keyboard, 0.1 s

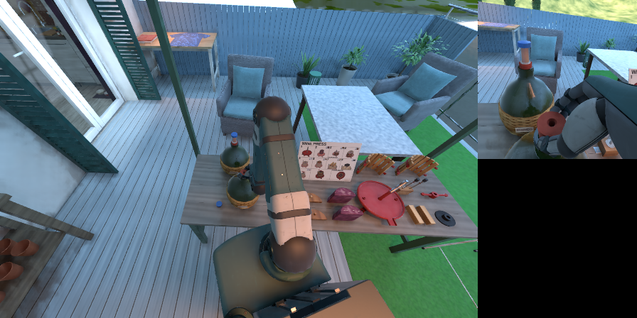R 32 792 527, -50 81 32, 47 -6 88, 35, tips 15 19 125, 21 70 125, 5 69 125. Base. Head -17 52. Camera 1804, 0 78 62, 100 0 0

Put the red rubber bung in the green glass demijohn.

> f2 x15
